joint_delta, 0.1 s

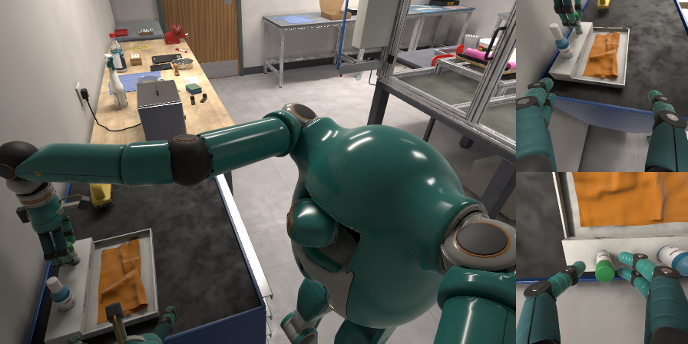R joints 115 5 117 54 78 92 68, 602 -297 77, 0 2 -100, 20 98 2, 45, tips 0 -31 146, 12 30 147, -12 30 147. L joints 80 45 -52 83 -66 61 -141, 531 -24 105, 1 -80 -61, -99 7 -11, 126, tips 0 75 145, 12 -74 146, -12 -74 147. Torso joints 481. Base. Camera 472 309 619, -42 -69 -60, -85 53 -1

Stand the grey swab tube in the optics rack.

R504503498496498506502502t500499500i500501500m500500500 Lt500500500i500501500m500500499 B500500500
